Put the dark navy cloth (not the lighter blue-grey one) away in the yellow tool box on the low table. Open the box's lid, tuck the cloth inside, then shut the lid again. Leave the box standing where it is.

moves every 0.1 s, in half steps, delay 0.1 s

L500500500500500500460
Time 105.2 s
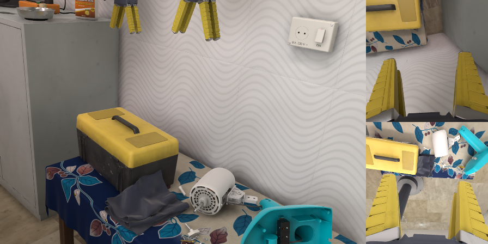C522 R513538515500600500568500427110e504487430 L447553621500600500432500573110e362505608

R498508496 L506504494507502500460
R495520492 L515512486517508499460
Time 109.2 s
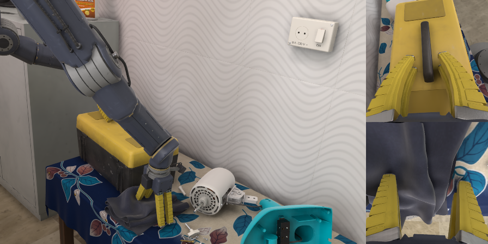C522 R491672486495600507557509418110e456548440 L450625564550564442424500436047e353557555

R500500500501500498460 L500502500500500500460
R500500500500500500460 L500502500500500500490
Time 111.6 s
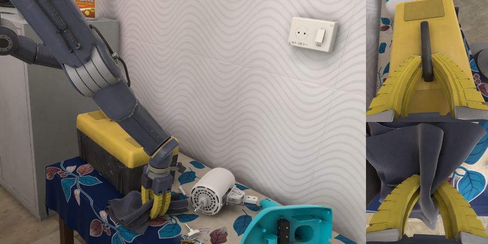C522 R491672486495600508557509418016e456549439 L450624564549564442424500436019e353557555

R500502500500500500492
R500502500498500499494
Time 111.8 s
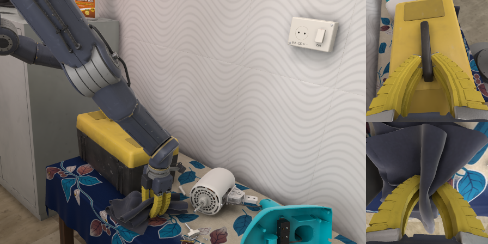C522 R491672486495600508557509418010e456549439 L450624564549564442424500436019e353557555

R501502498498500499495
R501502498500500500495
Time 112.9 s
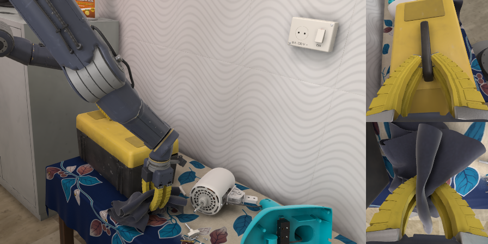C522 R491662486496600507557508418006e462547424 L449622563554564446424510436018e346559552

R501384503 L477470479522500471500
R502372501 L471466474527502467500
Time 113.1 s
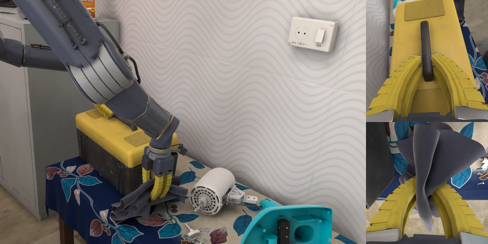C522 R491649486496600507557508418006e467543414 L447619561561563452426524437018e338562547

R503372502 L467468469528502465500e424522429
R504370505 L466472468526500464500
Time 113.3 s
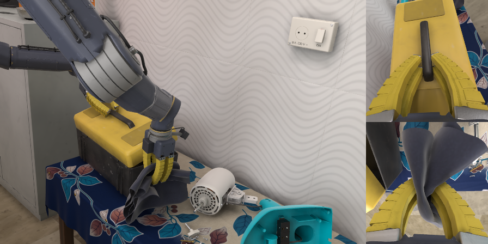C522 R492635486496600508557508418006e472539407 L443616558569559458430541442018e330565539

R503372507 L464476467526500464500
R505372508499488502500 L462480466528500465500
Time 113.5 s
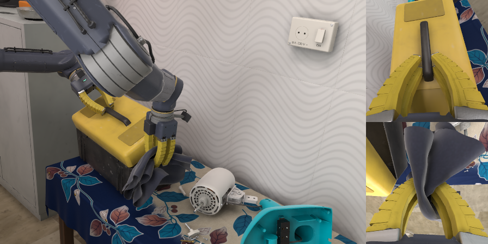C522 R492618487496600508557509419006e477533402 L438613554579552466438560449018e322566531

R507368509501470498500 L460484465527500467500
R509366512502456497500 L460488465527500467500
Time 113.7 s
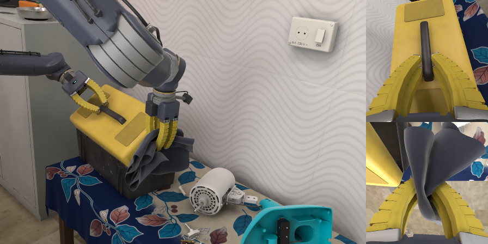C522 R493607487497600508565508424006e482527400 L435612552583546470445569454018e315567523

R513366517501446494500 L459494464528500465500e458496419
R516370524501442494500 L460498465528500465500e468494418
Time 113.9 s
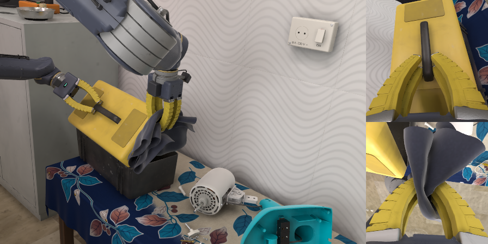C522 R494593489498600509578507438006e487521399 L431611548589538475455581462018e311566514

R517372531502440492500 L460504465528500468500e478492424
R510380541502438492500 L460508465528500468500
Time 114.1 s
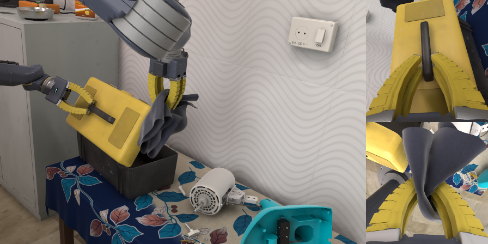C522 R496579492499600509590505457006e491514400 L426611544593528478466590472018e308565506

R503394553501438491500 L460512465529500466500
R492418565501440491500 L463518469527500467500
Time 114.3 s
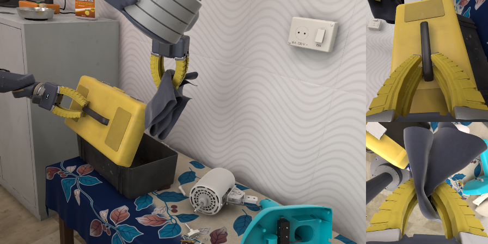C522 R496568497501599510598501479006e495509405 L422612540597518481479596483018e308565499

R481444575501440491500 L465522470527500467500
R470468582501440491500 L468524472527500470500
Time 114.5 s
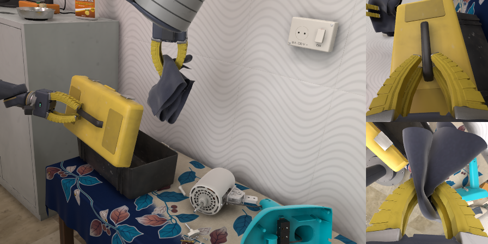C522 R493561507502599511600497507006e497506413 L417615536598504482496600496018e310564495

R458484589499440490500 L472524476524500472500
R444494594499442490500 L480522483518500478500
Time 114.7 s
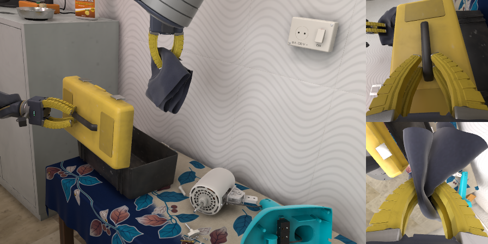C522 R488559517503599511595494529006e497506423 L414618534598495483506600505018e313565494

R434498598499444490500e478518603 L487518487514500485500
R431498596499450490500 L492512493510500492500
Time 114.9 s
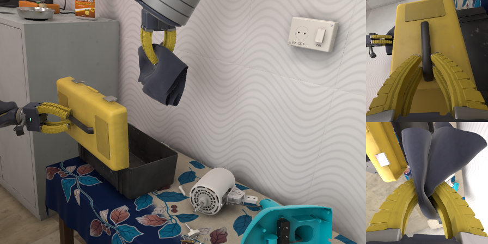C522 R483559525504599511590491544006e495508434 L413619533598491483511599509018e315565495

R431498589501458491500 L497506498505500496500
R438498577501472494500 L500502500501500498500
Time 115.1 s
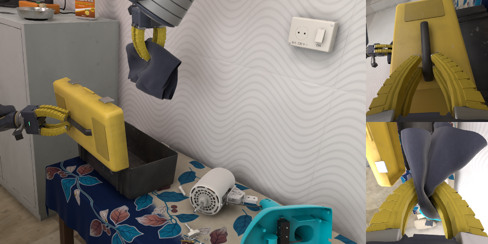C522 R475559535506599512581489558006e492509445 L412620532598489482513599511018e316565495

R445500565502484497500
R455500552501492498500 L502500501
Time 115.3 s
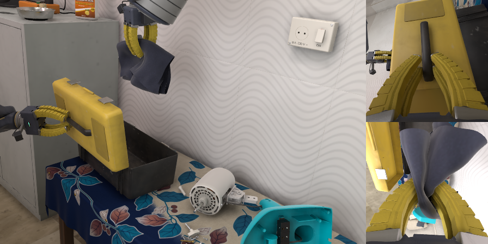C522 R469559543506599512577487563006e489509453 L412620532598489482513598512018e316565495

R464498541e476506544
R475500530
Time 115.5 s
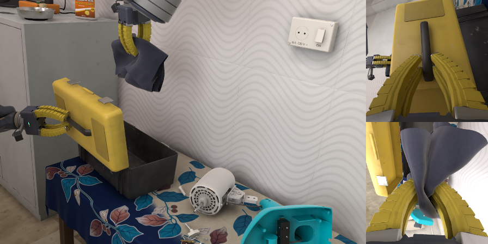C522 R464559548506599512576487564006e486509458 L412620532598489482513598512018e316565495

R482500519
R491500511
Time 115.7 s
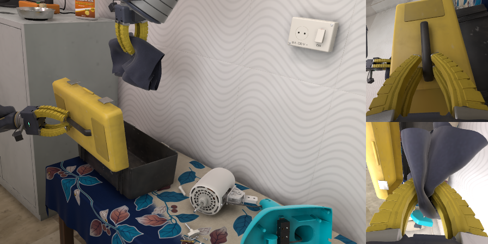C522 R463559550506599512576487564006e485510460 L412620532598489482513598512018e316565495

R496500507
hold
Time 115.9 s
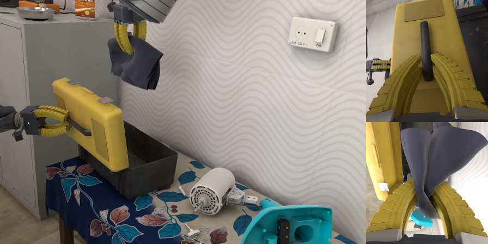C522 R463559550506599512576487564006e484510461 L412620532598489482513598512018e316565495

hold
hold
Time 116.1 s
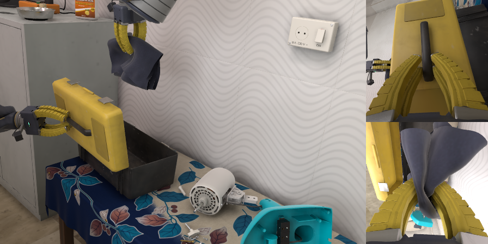C522 R463559551506599513576487564006e484510461 L412620532598489482513598512018e316565495

hold
hold
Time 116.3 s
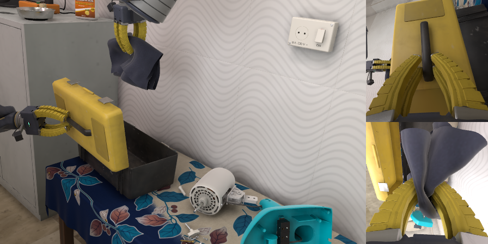C522 R463559550506599513576487564006e484510461 L412620532598489482513598512018e316565495

hold
hold
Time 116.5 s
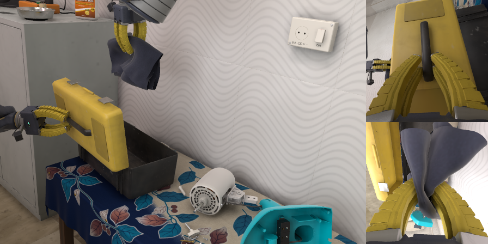C522 R463559550506599513576487564006e484510461 L412620532598489482513598512018e316565495

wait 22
R498510499
R498526499
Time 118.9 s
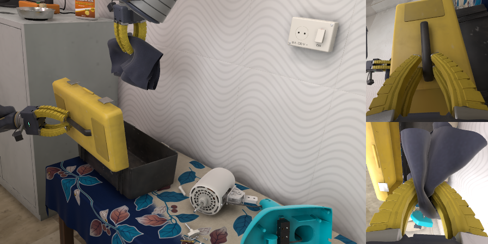C522 R463560550506599513576487564006e484510461 L412620532598489482513598512018e316565495

R498552499501498503500
R497572498
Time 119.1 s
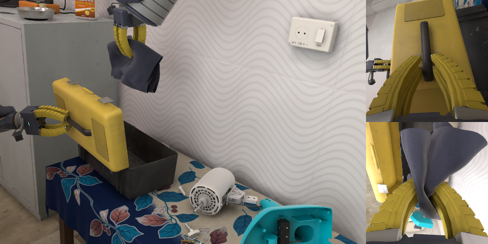C522 R462568550505599513576488564006e483514460 L412620532598489482513598512018e316565495

R498590496502500504500
R497598498502500504500
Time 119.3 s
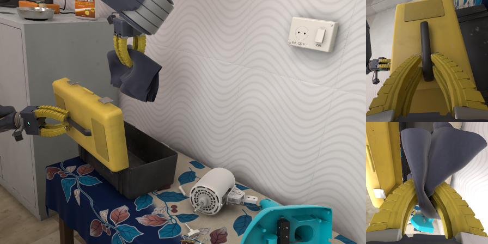C522 R462575550504599513576489564006e479519458 L412620532598489482513598511018e316565495

R497602498502500504500
R495602497
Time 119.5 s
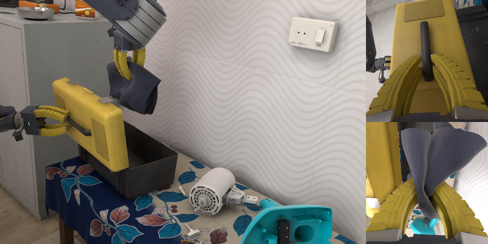C522 R462586550502599513576490564006e475525457 L412620532598489482513598511018e316565495

R496602495503500502500
R497602498502498504500
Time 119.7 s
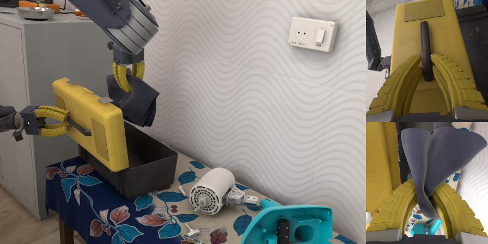C522 R461598549501599514576490564006e471530456 L412620532598489482513598511018e316565495

R497602498502498504500
R495602497503500502500
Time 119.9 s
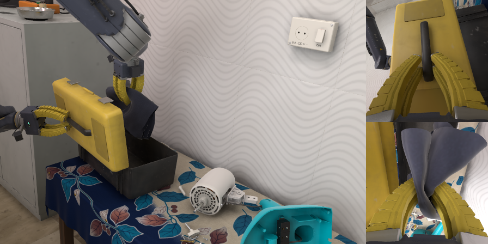C522 R461609549499599514576492564006e467534457 L412620532598489482513598511018e316565495

R496602495505500503500
R497602498
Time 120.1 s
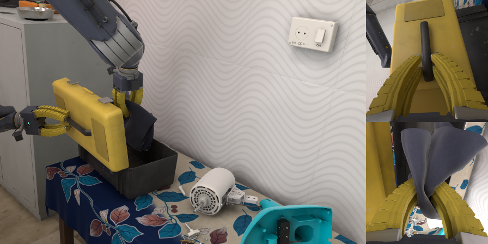C522 R460620549498599515576492564006e462537457 L412620532598489482513598511018e316565495

R497598498503500502500
R497594498502500504500
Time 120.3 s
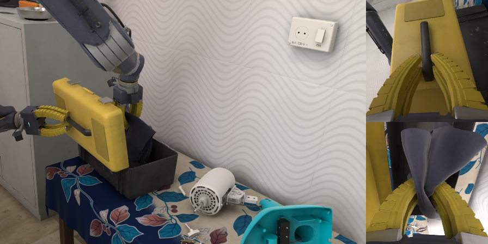C522 R460631549496599515576493564006e457540460 L412620532598489482513598511018e316565495

R499580497
R497566498
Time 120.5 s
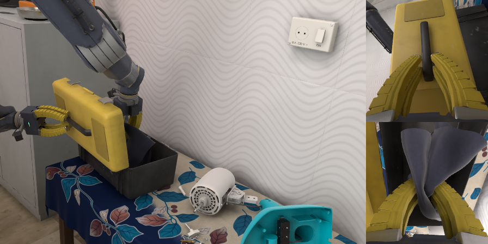C522 R460640548495599515576494564006e452541464 L412620532598489482513598511018e316565495

R497558501
R499552502
